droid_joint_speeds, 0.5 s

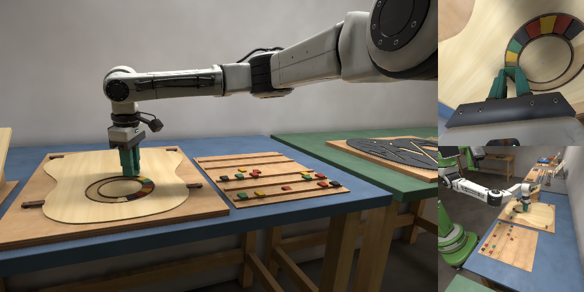R joints 15 81 -96 91 75 -87 24, 884 222 33, 8 -6 -99, -80 60 -10, 22. Torso joints 424. Base. Camera 167 315 295, 87 -42 -27, -43 -90 4

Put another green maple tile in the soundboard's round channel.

[0.00, -0.03, -0.02, -0.01, -0.03, 0.02, 0.02, 0.87, 0.000, 0.000, 0.000, 0.000]
